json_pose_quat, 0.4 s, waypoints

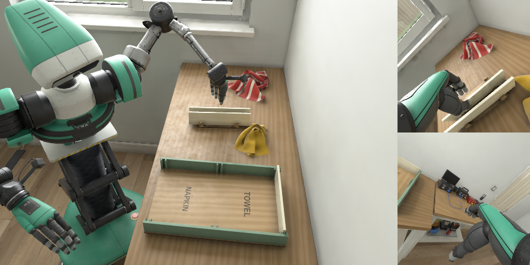R 539 -206 203, 36 15 -92, 85 36 39, 96, tips 15 -12 123, 21 106 124, 4 106 125, -13 107 122, -28 104 102. L 222 584 135, 0 0 -100, 71 -71 0, 18, tips 15 -30 125, 21 -63 126, 4 -63 125, -13 -64 122, -28 -66 109. Base. Camera 1125 -187 975, -61 44 -66, 58 82 0
{"right": {"position": [0.539, -0.206, 0.203], "rotation": [0.109, 0.541, 0.817, 0.166], "gripper": 0.096, "thumb": [0.015, -0.012, 0.123], "index": [0.021, 0.106, 0.124], "middle": [0.004, 0.106, 0.125], "ring": [-0.013, 0.107, 0.122], "little": [-0.028, 0.104, 0.102]}, "left": {"position": [0.222, 0.584, 0.135], "rotation": [0.001, 0.923, 0.384, 0.002], "gripper": 0.018, "thumb": [0.015, -0.030, 0.125], "index": [0.021, -0.063, 0.126], "middle": [0.004, -0.063, 0.125], "ring": [-0.013, -0.064, 0.122], "little": [-0.028, -0.066, 0.109]}, "base": [0.000, 0.000, 0.000]}

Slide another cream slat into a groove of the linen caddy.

{"left": {"position": [0.208, 0.590, 0.093], "rotation": [0.001, 0.921, 0.389, 0.002], "ring": [-0.013, -0.064, 0.121]}}
